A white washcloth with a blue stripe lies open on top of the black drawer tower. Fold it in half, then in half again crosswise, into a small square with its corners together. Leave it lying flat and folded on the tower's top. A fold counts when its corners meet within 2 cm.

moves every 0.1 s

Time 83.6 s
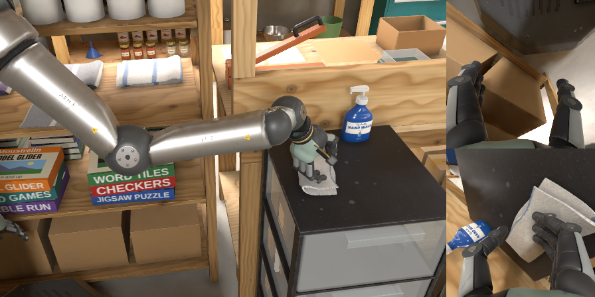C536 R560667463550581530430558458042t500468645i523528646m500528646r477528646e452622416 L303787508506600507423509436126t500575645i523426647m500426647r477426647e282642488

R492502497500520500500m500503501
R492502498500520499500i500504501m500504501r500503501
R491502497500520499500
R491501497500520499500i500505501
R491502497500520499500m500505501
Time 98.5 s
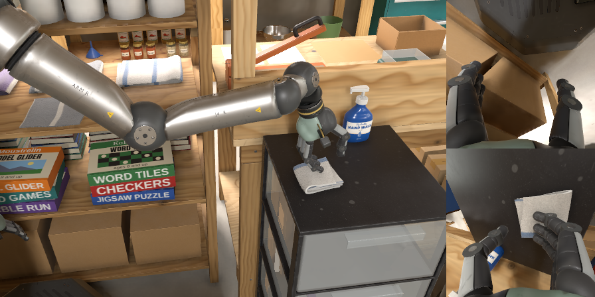C536 R562659461538592506409539486044t500468645i523530647m500530647r477530647e459616429 L303787508506600507423509436126t500575645i523426647m500426647r477426647e282642488

R502477500501499496500
R498473500
R494470500500500498500
R489466499500500497500
R481468498501500497500
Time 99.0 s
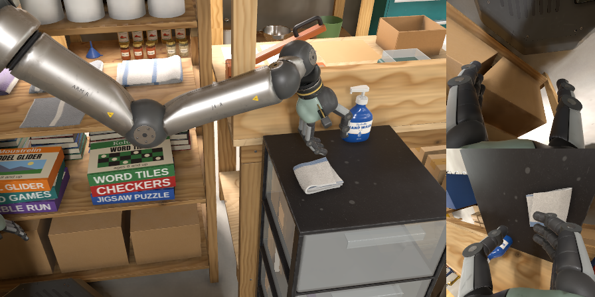C536 R562646461543590507411544485044t500468645i523530647m500530647r477530647e459616433 L303787508506600507423509436126t500575645i523426647m500426647r477426647e282642488

R473472497501500498500
R467478496500500499500
R464485496500500499500e475516532
R465490496e474515530
R477495497e485508518
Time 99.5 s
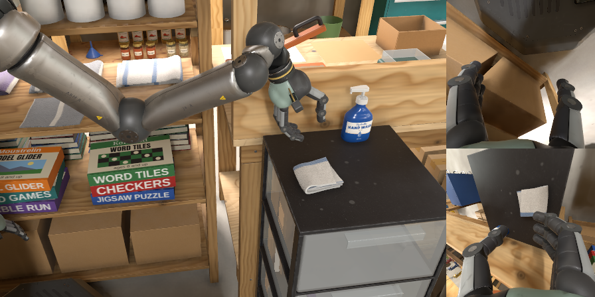C536 R545634459547588508413547486044t500468645i523530647m500530647r477530647e447624449 L303787508506600507423509437126t500575645i523426647m500426647r477426647e282642488

R490498498
R498499499
hold
hold
hold
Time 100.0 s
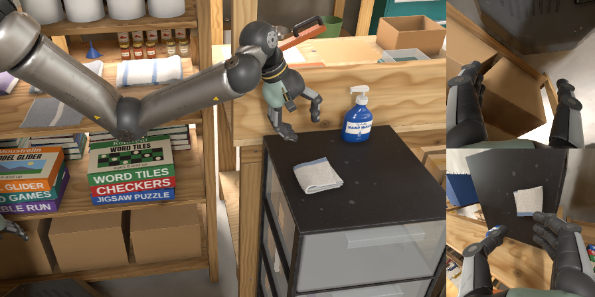C536 R543634458546588508413547486044t500468645i523530647m500530647r477530647e446625451 L303787508506600507423509437126t500575645i523426647m500426647r477426647e282642488

hold
hold
hold
hold
hold
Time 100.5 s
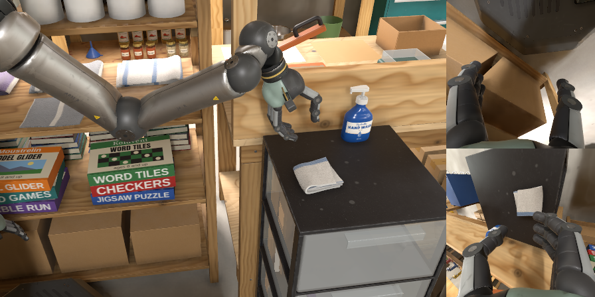C536 R543633458546588508413547486044t500468645i523530647m500530647r477530647e446625451 L303787508506600507423509437126t500575645i523426647m500426647r477426647e282642488

hold
hold
hold
hold
hold
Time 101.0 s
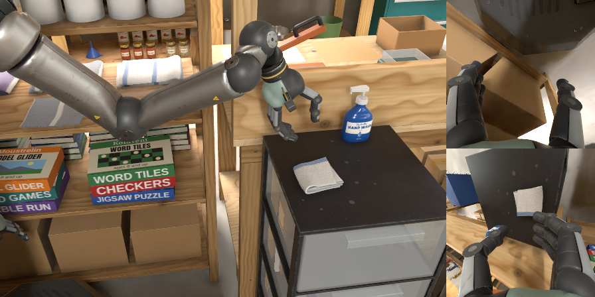C536 R543633458546588508413547486044t500468645i523530647m500530647r477530647e446625451 L303787508506600507423509437126t500575645i523426647m500426647r477426647e282642488

done
